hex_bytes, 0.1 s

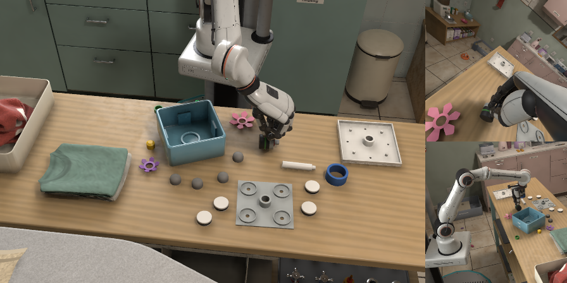R 175 1025 1039, -4 100 0, 100 4 -5, 0, tips 22 60 175, 33 71 177, 9 71 176, -14 59 84, -31 57 77. Camera 1087, 1 72 70, 100 -1 0

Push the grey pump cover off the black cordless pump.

801804801800800800EBD7FF7AC81680682D8068008368108017E48198027FC80E
